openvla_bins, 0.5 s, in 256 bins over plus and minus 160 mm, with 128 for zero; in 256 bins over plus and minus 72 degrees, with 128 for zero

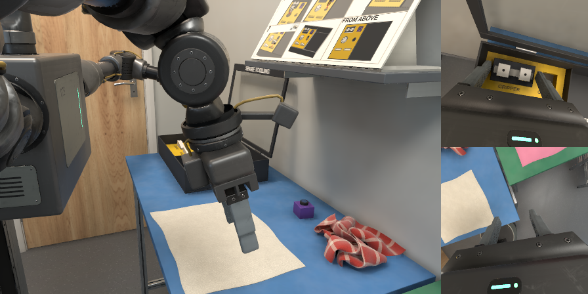R 25 103 416, 24 91 34, 23 29 -93, 60. L -8 -47 1361, 53 72 45, 37 28 -89, 94. Base. Camera 434, 1 -95 -30

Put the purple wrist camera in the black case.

128 128 128 128 128 128 140 140 109 79 128 129 128 217 128 128 128
